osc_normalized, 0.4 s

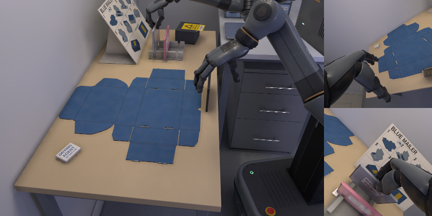R 603 -507 148, 2 -3 -100, 99 -13 2, 3, tips 18 36 123, 24 57 125, 6 54 124, -13 52 121. L 492 124 232, 0 0 -100, -100 0 0, 96, tips 17 13 122, 29 -106 123, 6 -107 125, -18 -107 121. Base. Camera 737 796 699, -9 -77 -63, -99 14 -3

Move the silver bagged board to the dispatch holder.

[-0.001, -0.001, -0.034, 0.000, 0.000, 0.000, 1.00, 0.000, 0.000, 0.000, 0.000, 0.000, 0.000, 0.000, 0.000, 0.000, 0.000, 0.000, 0.000, 0.000, 0.000, 0.000, 0.000, 0.000, 0.000, -1.00, 0.000, 0.000, 0.000, 0.000, 0.000, 0.000, 0.000, 0.000, 0.000, 0.000, 0.000, 0.000, 0.000, 0.000, 0.000]
